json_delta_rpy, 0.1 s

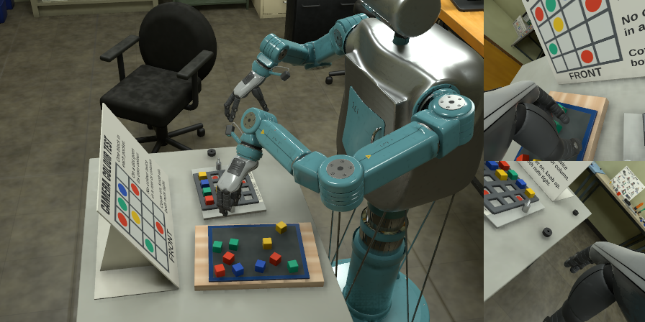R 353 -323 77, -11 0 -99, 99 0 -11, 96, tips 15 -12 123, 21 106 124, 4 106 125. L 535 96 87, 0 0 -100, -75 -66 0, 16, tips 15 -25 124, 16 -69 125, 7 -44 74. Base. Camera 837 1112 1024, -25 -76 -60, -95 30 2

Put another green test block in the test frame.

{"left": {"position": {"x": 1.7, "y": 12.8, "z": -0.8}, "rotation": {"roll": -0.4, "pitch": 0.0, "yaw": 4.0}}}
